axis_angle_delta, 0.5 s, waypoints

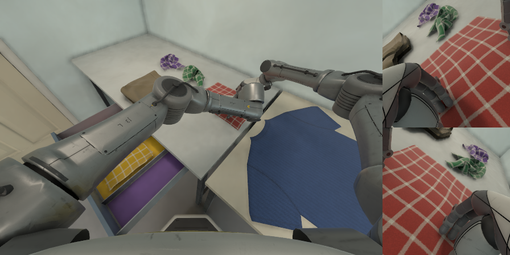R 793 -313 816, 1 1 -100, 65 76 1, 36, tips 14 25 134, 25 76 135, 7 77 135, -12 78 132. L 666 -184 816, 0 0 -100, -77 -64 0, 36, tips 14 -24 134, 25 -77 135, 6 -77 135, -11 -78 132. Base. Head 0 52. Camera 130 -3 1375, 62 0 -79, 0 -100 0

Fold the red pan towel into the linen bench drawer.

right position: 0.0 0.0 -0.4; rotation: 0.95 0.29 -0.09 0.2; gripper: 2.6; thumb: 0.1 0.4 0.0; index: 0.0 -0.6 0.0; middle: 0.0 -0.6 0.0; ring: 0.0 -0.9 0.0
left position: 0.0 0.1 -0.3; rotation: 0.89 -0.34 0.31 0.2; gripper: 2.4; thumb: 0.1 -0.7 0.0; index: 0.0 0.6 0.0; middle: 0.0 0.7 0.0; ring: 0.0 1.0 -0.1
base: 0.0 0.0 -0.1
